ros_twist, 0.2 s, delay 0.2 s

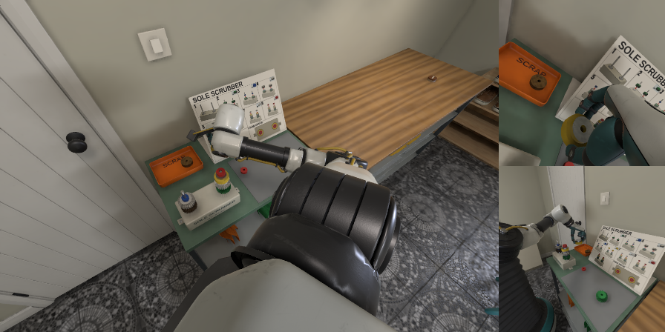R 409 -438 193, 0 0 -100, 88 -47 0, 45, tips 15 17 124, 24 76 126, 6 77 125, -10 43 56, -22 42 51. Base. Head -57 52. Camera 31 -69 750, 33 -51 -79, -84 -54 0

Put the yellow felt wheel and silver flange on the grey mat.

twist: {linear: {x: -0.035, y: -0.104, z: -0.088}, angular: {x: -0.03, y: 0.01, z: -0.70}}
gripper: {position: 0.030}
thumb: {thumb_x: 0.000, thumb_y: 0.000, thumb_z: 0.000}
index: {index_x: 0.000, index_y: 0.000, index_z: 0.000}
middle: {middle_x: 0.000, middle_y: 0.000, middle_z: 0.000}
ring: {ring_x: 0.000, ring_y: 0.000, ring_z: 0.000}
little: {little_x: 0.000, little_y: 0.000, little_z: 0.000}
cmd_vel: {linear: {x: 0.000, y: 0.000}, angular: {z: 0.00}}
head: {pan: 0.00, tilt: 0.00}
